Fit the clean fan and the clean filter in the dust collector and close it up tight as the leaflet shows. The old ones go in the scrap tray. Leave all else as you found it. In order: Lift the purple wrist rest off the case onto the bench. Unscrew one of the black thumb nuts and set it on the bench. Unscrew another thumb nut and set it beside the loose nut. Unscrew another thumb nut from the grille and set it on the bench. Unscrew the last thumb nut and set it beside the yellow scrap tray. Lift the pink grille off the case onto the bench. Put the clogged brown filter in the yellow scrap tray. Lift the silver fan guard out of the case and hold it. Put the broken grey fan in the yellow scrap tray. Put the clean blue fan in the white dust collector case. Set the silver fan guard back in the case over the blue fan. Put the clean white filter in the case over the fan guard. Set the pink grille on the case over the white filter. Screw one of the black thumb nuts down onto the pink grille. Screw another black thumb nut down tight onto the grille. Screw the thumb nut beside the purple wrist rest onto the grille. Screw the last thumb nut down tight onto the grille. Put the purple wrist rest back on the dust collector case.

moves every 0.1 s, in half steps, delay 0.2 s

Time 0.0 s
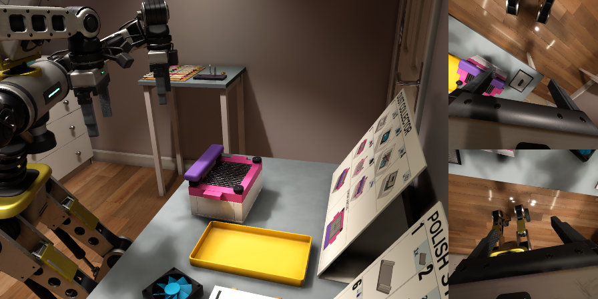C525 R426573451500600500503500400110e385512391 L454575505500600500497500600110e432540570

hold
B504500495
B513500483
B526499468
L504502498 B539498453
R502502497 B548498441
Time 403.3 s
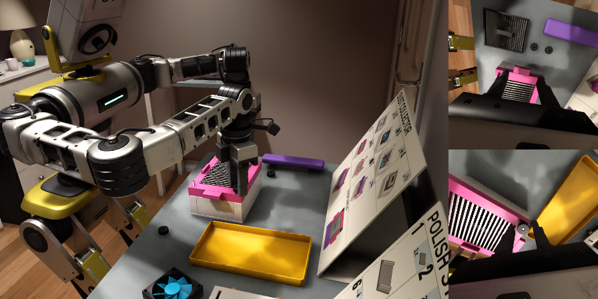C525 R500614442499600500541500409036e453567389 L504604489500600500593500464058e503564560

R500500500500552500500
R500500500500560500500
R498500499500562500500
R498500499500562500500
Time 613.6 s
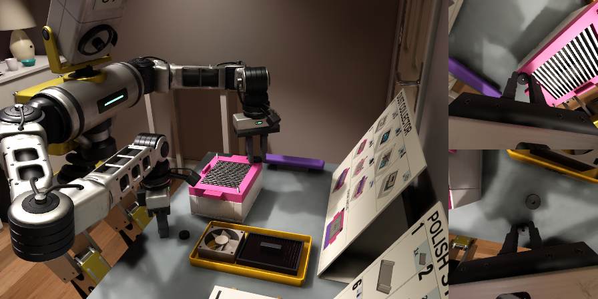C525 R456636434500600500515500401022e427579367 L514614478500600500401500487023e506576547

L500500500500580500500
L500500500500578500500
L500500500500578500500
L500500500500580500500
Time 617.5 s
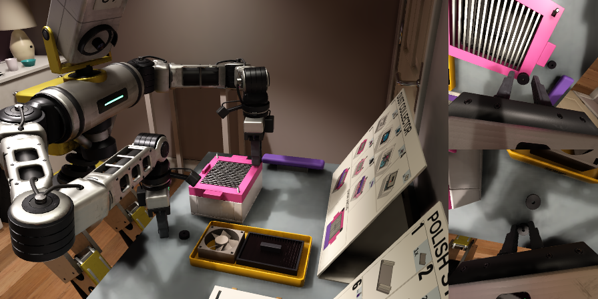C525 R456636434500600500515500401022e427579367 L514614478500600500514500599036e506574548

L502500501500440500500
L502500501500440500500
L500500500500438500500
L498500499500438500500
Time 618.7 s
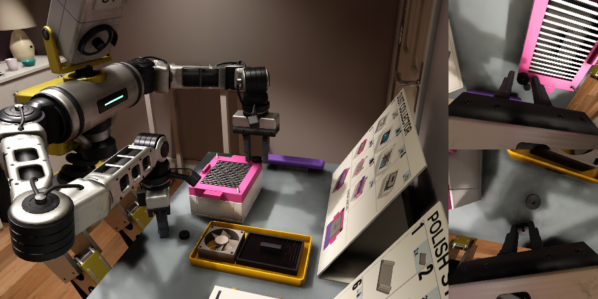C525 R456636434500600500515500401022e427579367 L514614478500600500405500531036e506576548

L500500500500438500500
L500500500500438500500
L500500500500438500500
L500500500500440500500
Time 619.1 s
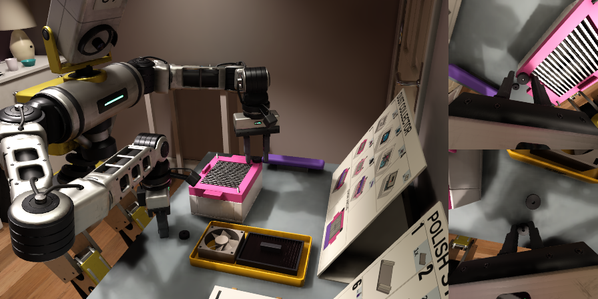C525 R456636434500600500515500401022e427579367 L514614478500600500401500484036e506576547

L500500500500440500500
L500500500500452500500
L500500500500476500500
hold
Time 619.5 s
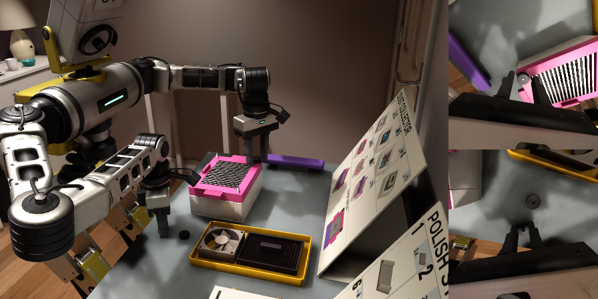C525 R456636434500600500515500401022e427579367 L514614478500600500418500443036e506577547

hold
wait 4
L500500500500500500496
hold
hold
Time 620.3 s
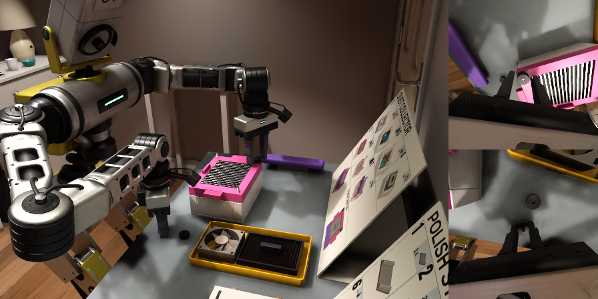C525 R456636434500600500515500401022e427579367 L514614478500600500421500438036e506577547

L500500500500500500496
hold
L500500500500500500496
hold
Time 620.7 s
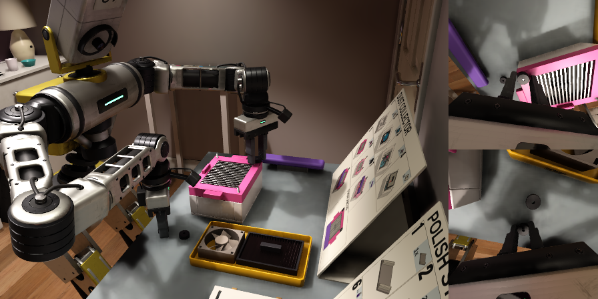C525 R456636434500600500515500401022e427579367 L514614478500600500421500438028e506577547

L500500500500500500496
hold
L500500500500500500496
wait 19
L500500500500518500500
L500500500500550500500
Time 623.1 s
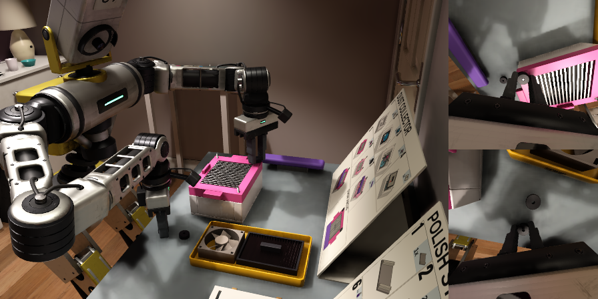C525 R456636434500600500515500401022e427579367 L514614478500600500421500438023e506577547

L500500500500572500500
L500500500500578500500
L500500500500580500500
L500500500500580500500
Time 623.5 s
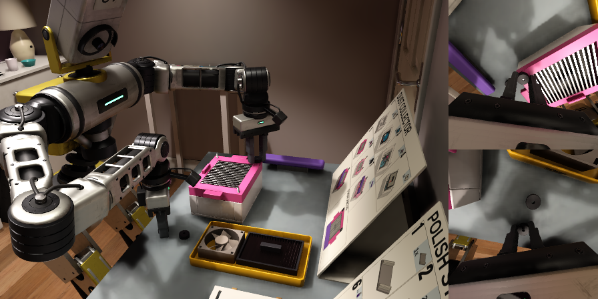C525 R456636434500600500515500401022e427579368 L514614478500600500406500466023e506577547

L500500500500580500500
L500500500500580500500
L500500500500578500500
L500500500500578500500
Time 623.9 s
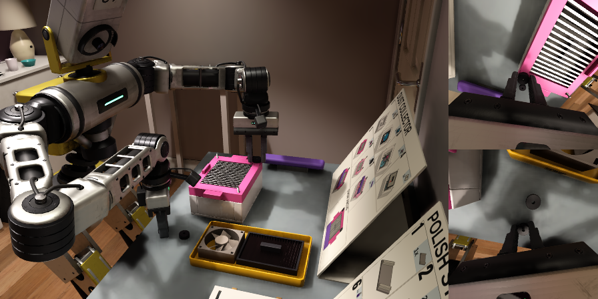C525 R456636434500600500515500401022e427579368 L514614478500600500403500525023e506576547

L500500500500580500500
L500500500500580500500
L500500500500578500500
L500500500500578500500
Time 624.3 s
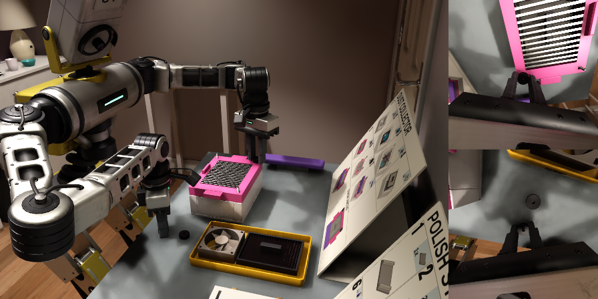C525 R456636434500600500515500401022e427579367 L514614478500600500434500575023e506575548

L500500500500580500500
L500500500500580500500
L500500500500580500500
L500500500500580500500
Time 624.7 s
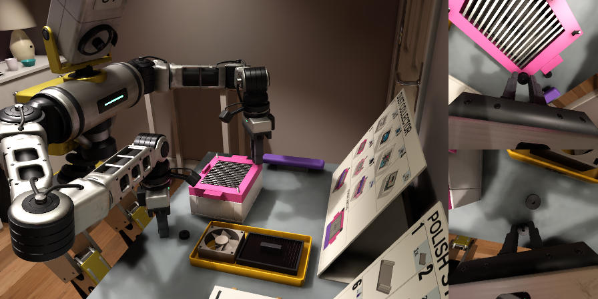C525 R456636434500600500515500401022e427579367 L514614478500600500488500599023e506575548

L500500500500578500500
L500500500500578500500
L500500500500580500500
L500500500500562500500
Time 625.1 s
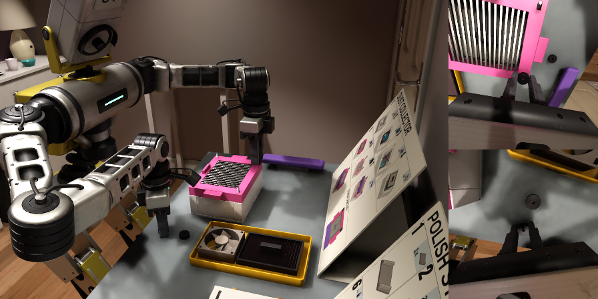C525 R456636434500600500515500401022e427579367 L514614478500600500546500589023e506574548

L500500500500530500500
hold
hold
L500500500500500500514
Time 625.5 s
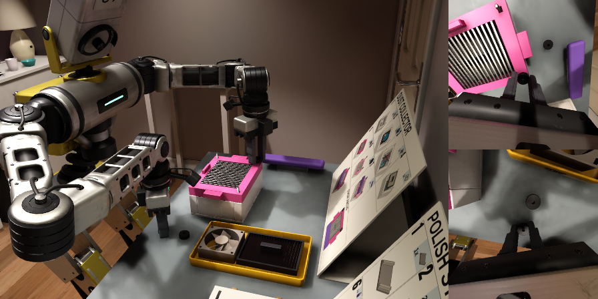C525 R456636434500600500515500401022e427579367 L514614478500600500579500561023e506574548

hold
hold
hold
hold
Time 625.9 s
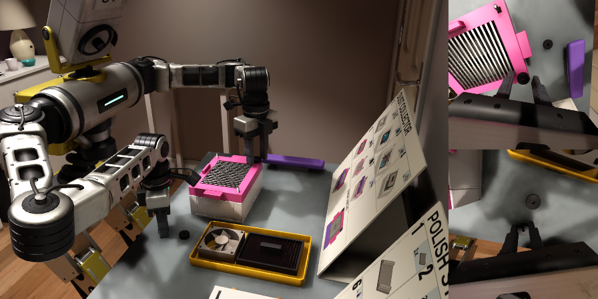C525 R456636434500600500515500401022e427579367 L514614478500600500579500561037e506574548

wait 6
L500500500500486500500
L500500500500462500500
L500500500500444500500
L500500500500438500500
L500500500500438500500
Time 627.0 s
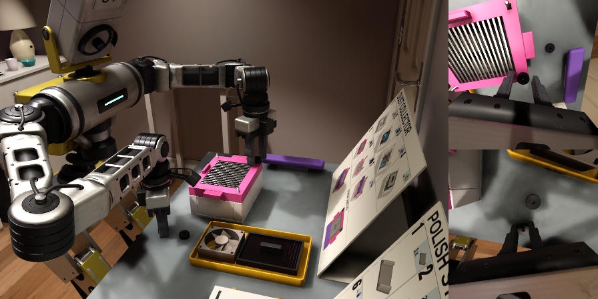C525 R456636434500600500515500401022e427579367 L514614478500600500566500575037e506574548

L500500500500440500500
L500500500500440500500
L500500500500438500500
L500500500500438500500
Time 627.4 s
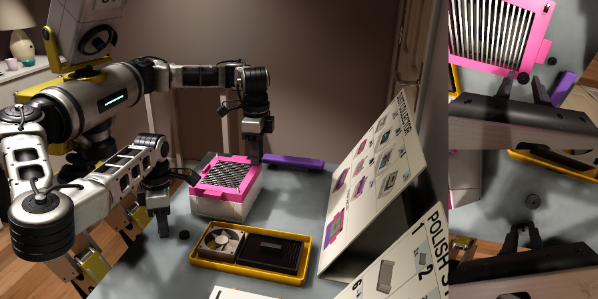C525 R456636434500600500515500401022e427579367 L514614478500600500526500597037e506574548

L499500502500438500500
L499500502500438500500
L500500500500440500500
L500500500500440500500
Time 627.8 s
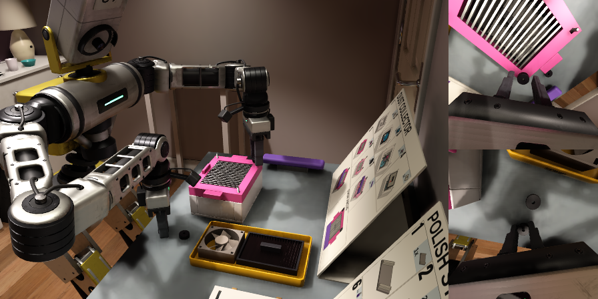C525 R456636434500600500515500401022e427579367 L514614478501600500479500598037e506575548

L500500500500438500500
L500500500500438500500
L500500500500440500500
L500500500500440500500
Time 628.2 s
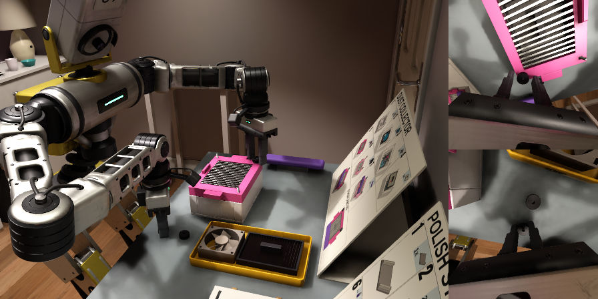C525 R456636434500600500515500401022e427579367 L514614478500600501437500578037e506575548

L500500500500438500500
L500500500500438500500
L500500500500438500500
L500500500500440500500
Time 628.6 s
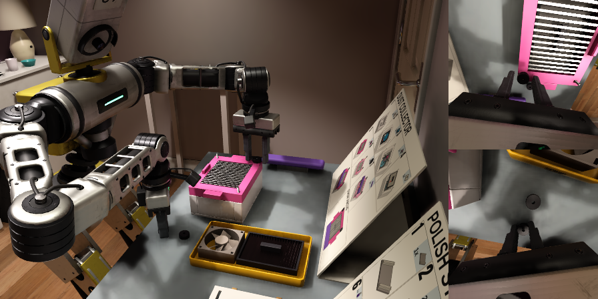C525 R456636434500600500515500401022e427579367 L514614478500600501409500542037e506576547

L500500500500440500500
L500500500500438500500
L500500500500438500500
L501500498500440500500
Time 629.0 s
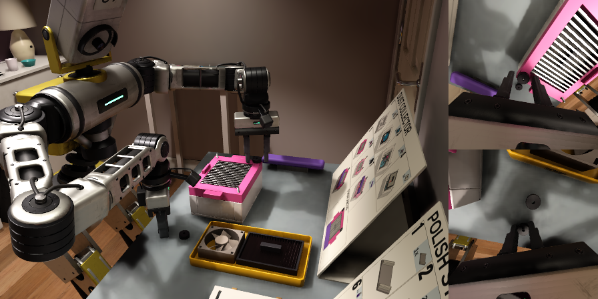C525 R456636434500600500515500401022e427579367 L514614478500600501400500497037e506577547

L499502497500440500500
L498502499500438500500
L500500500500452500500
L502498501500478500500
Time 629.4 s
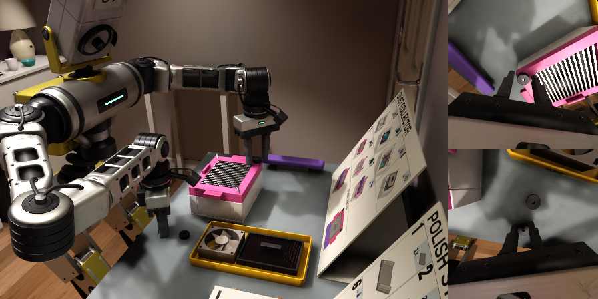C525 R456636434500600500515500401022e427579367 L514614478499600500412500452037e506577547

hold
L500500500
L500500500501500498500
hold
L498500499500500500500
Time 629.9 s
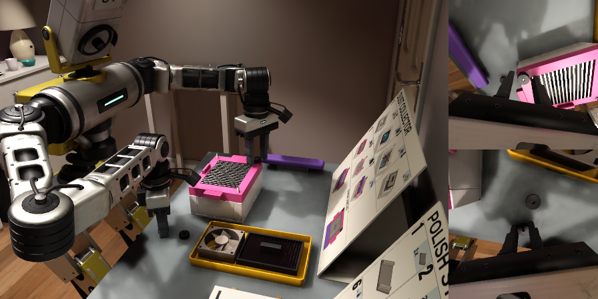C525 R456636434500600500515500401022e427579367 L514614478499600500421500439037e506578547

hold
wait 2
L500500500500500500496
hold
L500500500500500500496
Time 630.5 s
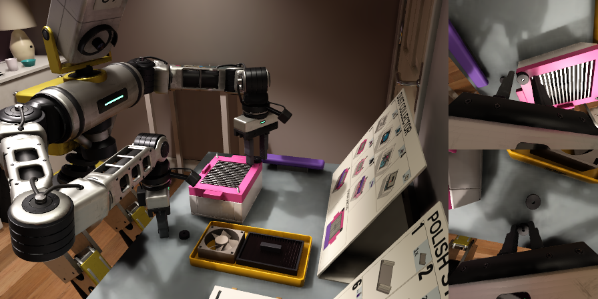C525 R456636434500600500515500401022e427579367 L514614478500600501421500439037e506578547

hold
L500500500500500500496
hold
L500500500500500500496
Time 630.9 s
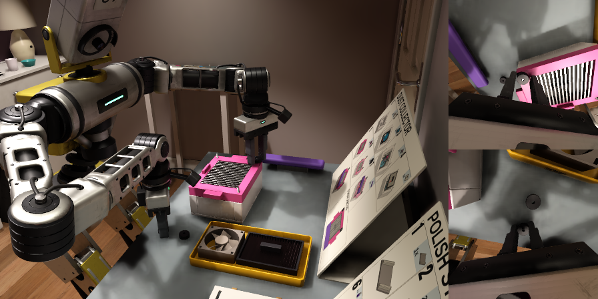C525 R456636434500600500515500401022e427579367 L514614478500600501421500439029e506578547

hold
L500500500500500500496
hold
L500500500500500500496
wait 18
L500500500500518500500
L500500500500550500500
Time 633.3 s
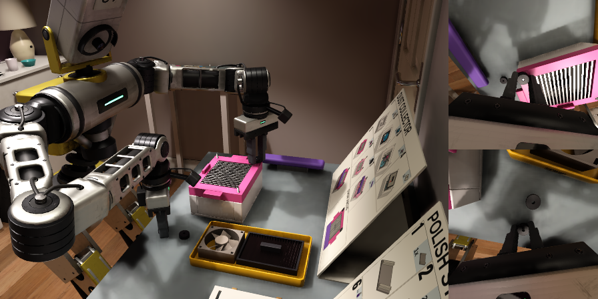C525 R456636434500600500515500401022e427579367 L514614478500600501421500439023e506578547

L500500500500572500500
L500500500500578500500
L500500500500580500500
L500500500500580500500
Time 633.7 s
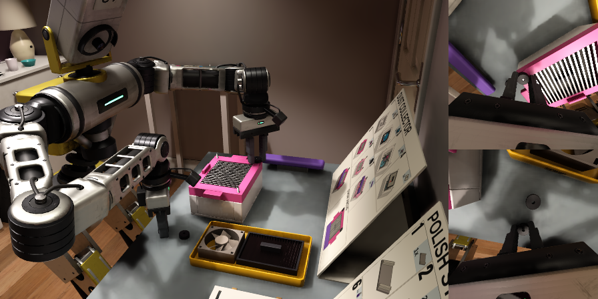C525 R456636434500600500515500401022e427579367 L514614478500600501406500467023e506577547

L500500500500578500500
L500500500500578500500
L500500500500580500500
L500500500500580500500
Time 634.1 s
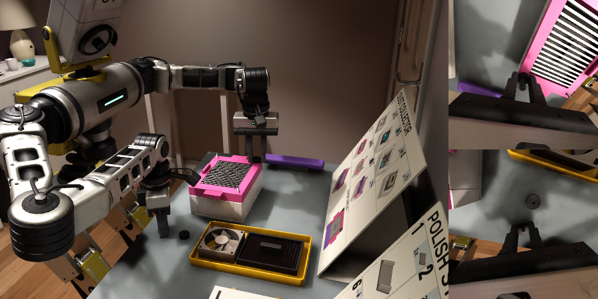C525 R456636434500600500515500401022e427579367 L514614478500600501403500525023e506576547

L500500500500580500500
L500500500500580500500
L500500500500578500500
L500500500500578500500
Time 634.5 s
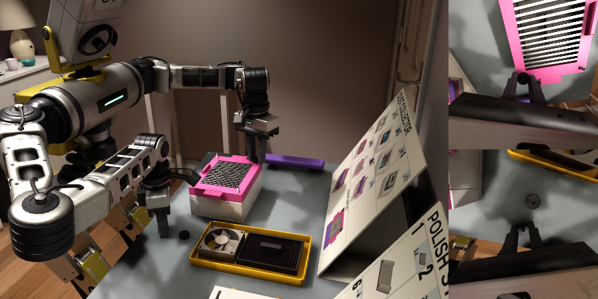C525 R456636434500600500515500401022e427579367 L514614478501600500435500576023e506576548

L500500500500580500500
L500500500500580500500
L500500500500578500500
L500500500500578500500
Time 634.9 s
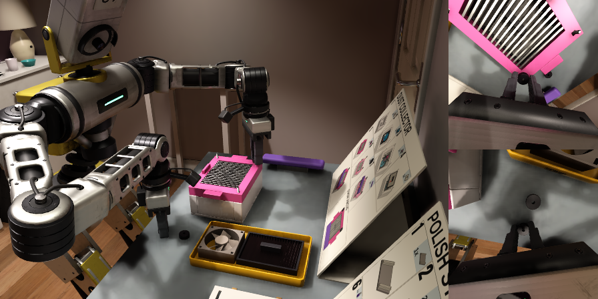C525 R456636434500600500515500401022e427579367 L514614478501600500489500599023e506575548

L500500500500580500500
L500500500500580500500
L500500500500580500500
L500500500500562500500
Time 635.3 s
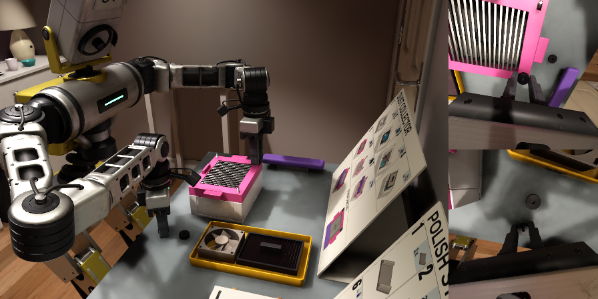C525 R456636434500600500515500401022e427579367 L514614478501600500546500589023e506575548

L500500500500530500500
hold
hold
L500500500500500500515
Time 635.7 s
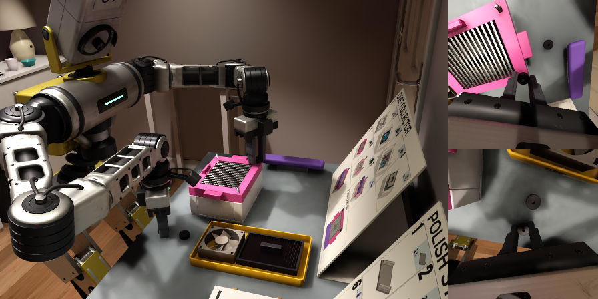C525 R456636434500600500515500401022e427579367 L514614478500600499579500562023e506574548

L500500500500500500513
hold
hold
hold
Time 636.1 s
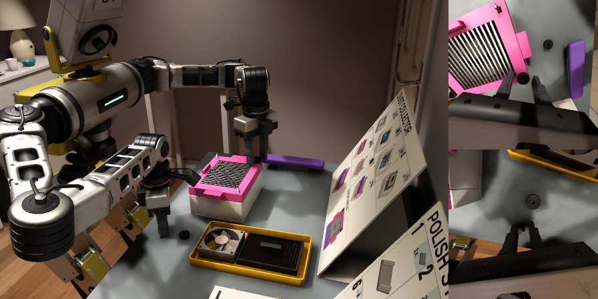C525 R456636434500600500515500401022e427579367 L514614478500600499579500561037e506574549

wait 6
L500500500500500500496
hold
L500500500500500500496
hold
L500500500500500500496
